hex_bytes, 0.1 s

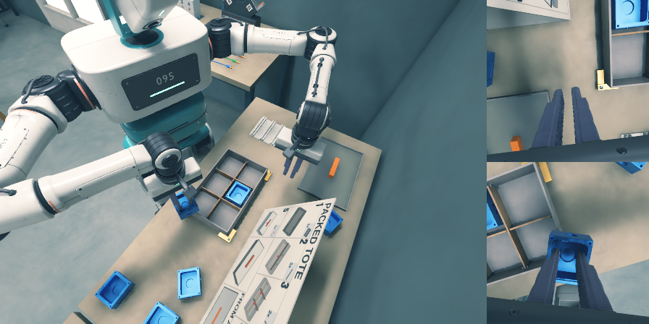R -149 649 287, 0 100 0, -84 0 -54, 25. L 180 647 399, 0 100 0, -88 0 47, 13. Base. Camera 1629, 4 83 56, 100 -4 0

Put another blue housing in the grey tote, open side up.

800800800800800800C5A800800800800800800E53800800824
